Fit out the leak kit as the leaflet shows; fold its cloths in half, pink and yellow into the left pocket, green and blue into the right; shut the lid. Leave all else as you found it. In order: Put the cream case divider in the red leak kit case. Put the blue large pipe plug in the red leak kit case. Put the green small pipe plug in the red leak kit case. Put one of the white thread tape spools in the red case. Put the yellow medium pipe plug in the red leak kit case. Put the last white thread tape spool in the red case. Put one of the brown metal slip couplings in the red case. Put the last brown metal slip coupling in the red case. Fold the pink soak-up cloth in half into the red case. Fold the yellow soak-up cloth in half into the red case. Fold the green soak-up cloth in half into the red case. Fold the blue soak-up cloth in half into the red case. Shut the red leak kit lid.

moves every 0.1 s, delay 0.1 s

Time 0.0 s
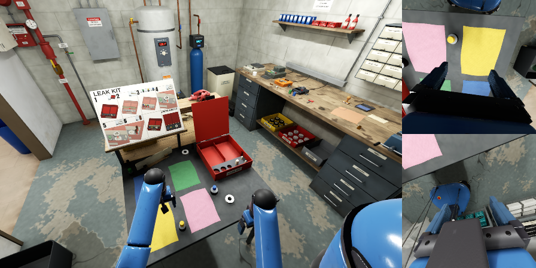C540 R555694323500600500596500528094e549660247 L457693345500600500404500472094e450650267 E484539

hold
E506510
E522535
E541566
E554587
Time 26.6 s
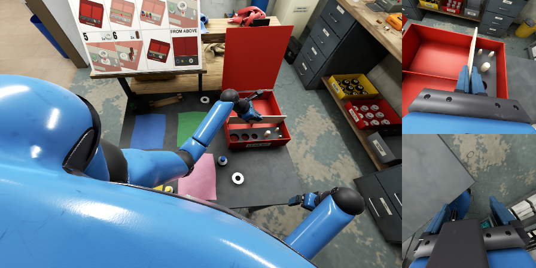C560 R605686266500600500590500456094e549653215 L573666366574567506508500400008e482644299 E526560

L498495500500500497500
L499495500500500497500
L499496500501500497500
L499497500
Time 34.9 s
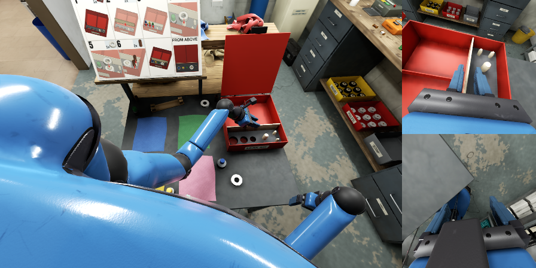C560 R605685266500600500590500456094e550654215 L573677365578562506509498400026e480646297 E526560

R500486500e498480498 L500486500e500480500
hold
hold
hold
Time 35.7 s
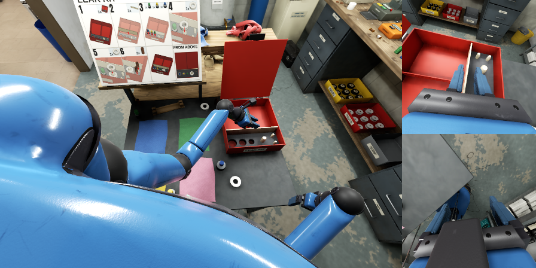C560 R605686266500600500590500456094e550653215 L573679365578562506509498400026e480645297 E526560

R487501510502505503494 L476496497500496502505
R480501515503507505500 L464494496500495502500
R476501519503509505489 L455493495500494503504
R474502519503509506500 L451493494500493504500
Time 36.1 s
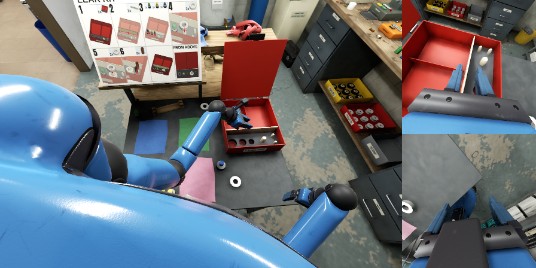C560 R598687272495600503586506449084e550653214 L560677364576564511515498401031e474648292 E526560

R474502519504509506496 L451494494500493504500
R475501519504509506500 L450496495499493503500
R475500519504509506496 L449497497499493503504
R475500519504509506500 L450499500500493504500
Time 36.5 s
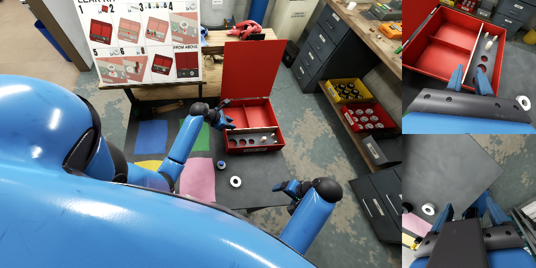C560 R587688280488599510577515438075e550653213 L538674362571568518526499403030e465652281 E526560

R475500518504509506496 L451500502500493504505
R475500517504509506500 L451501504499493503500
R476499517504509506495 L451501505499492502500
R477499517504509506500 L451501505499492501500
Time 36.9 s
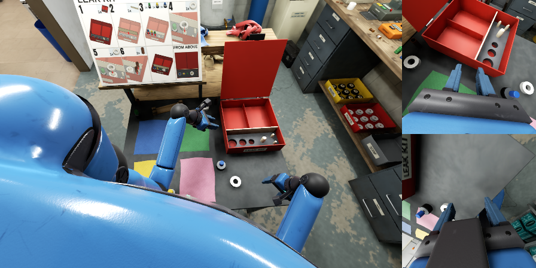C560 R576688288481597517566525429066e550653211 L517674363565571526537500407035e460653273 E526560

R478499516503509506497 L450502505499492501500
R477498515501509506500 L450504506499492502500
R477498515498508505500 L451504506499493502503
R478499515496508505500 L450504506499493501500
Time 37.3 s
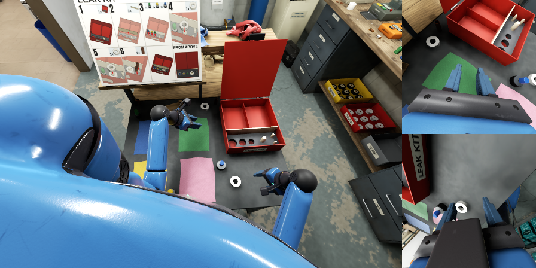C560 R566687295476594522553532421063e551653210 L495675365561573532547499412035e458653269 E526560

R479500514494508505495 L450504506499492501504
R478500513493507506500 L450505507499492502500
R478499512494507506500 L450506508500492502500
R479499512494507505500 L450506508500492502500
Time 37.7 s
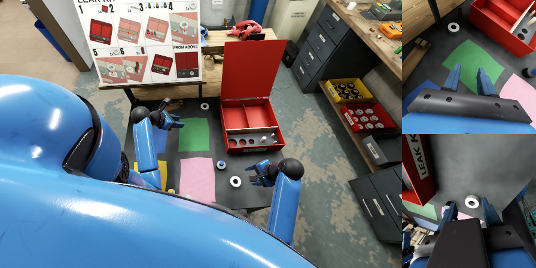C560 R556687302471594517540528413058e554653216 L473677367556574538557499418039e458653269 E526560

R479499512494508505495 L449506508499492502500
R480499512494508505500 L449507508499492502505
R480499512493507505500 L449507508499491502503
R480499513493507505500 L450506508499492502500
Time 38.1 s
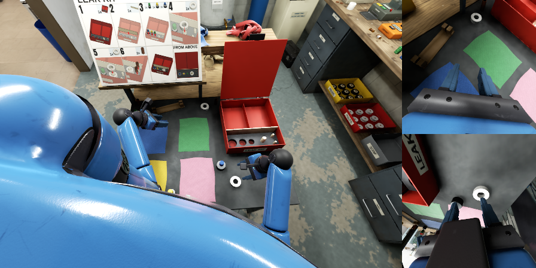C560 R547687307466593511528521406053e556653223 L451680371549575544567500426044e455653274 E526560

R480498512494508505495 L451505511499493501500
R480497512494508506500 L454505517500494501500
R480497512494507506500 L458505523500496501500
R480498511493507505500 L462505529500496501500
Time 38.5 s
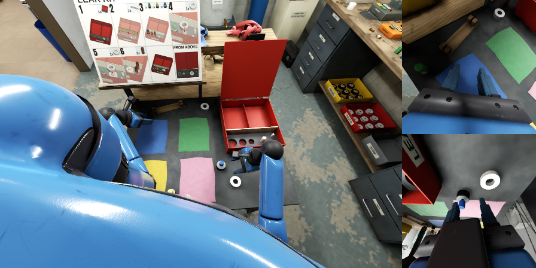C560 R538686313459591506515513402048e556653231 L430682377544576548574500432042e449652282 E526560

R480498510493508505495 L465505533500496500500
R481497510494508505500 L466505536500497500500
R483496509494507505500 L467504535500497501500
R486497507495506504500 L475503526500497501500
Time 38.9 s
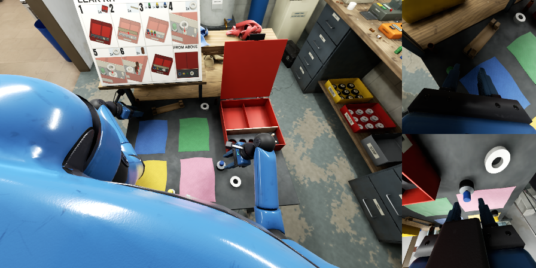C560 R530685317453588502503504400043e555652237 L414685392542576549577499436042e438646296 E526560

R490498505497504503500 L484502517
R495499502 L493500508
R499499500500500500503 L498499502500499501500
R501500499500500500500
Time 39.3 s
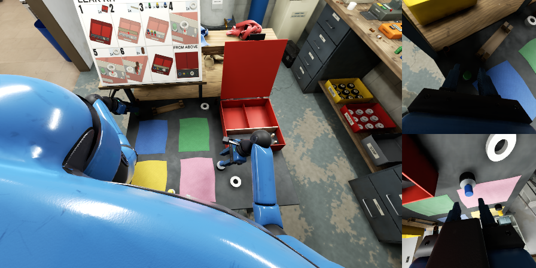C561 R526685319450587501498500400043e555651240 L408686398540577550578500438042e431641304 E526560

hold
R500500500500500500497
hold
hold
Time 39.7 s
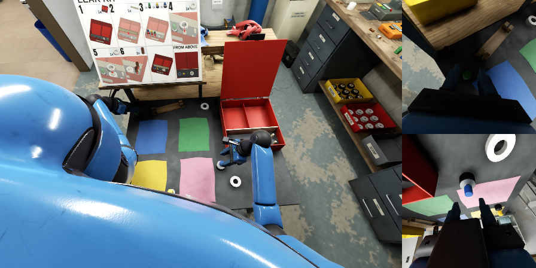C560 R526685319450587501498500400044e555651240 L408686398540577550579500438042e432641304 E526560

hold
R500504500 L501503500500500500503
R500509500500500500496 L500507500500500500495
R499514499 L499511499
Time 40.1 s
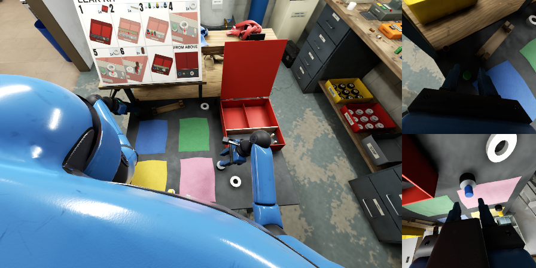C560 R526686319450587501498500400038e555651240 L408687398540577550579500438042e432641304 E526560

R499517499500500500497 L498514499501500500493
R499518499 L499516499
R499516499 L500515500
R500512499 L500512500
